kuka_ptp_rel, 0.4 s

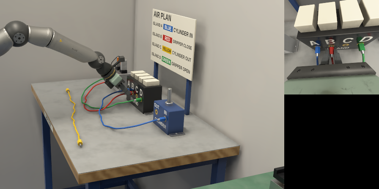R joints 5 54 15 66 -29 20 23, 849 44 68, 68 3 -74, 2 -100 -2, 15. Torso joints 482. Camera 215 -1572 626, 38 87 -31, 92 -39 3

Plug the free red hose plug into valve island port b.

PTP_REL {A1 0.05, A2 1.14, A3 0.53, A4 -2.10, A5 0.12, A6 1.07, A7 -0.69}
GRIP(0.0)
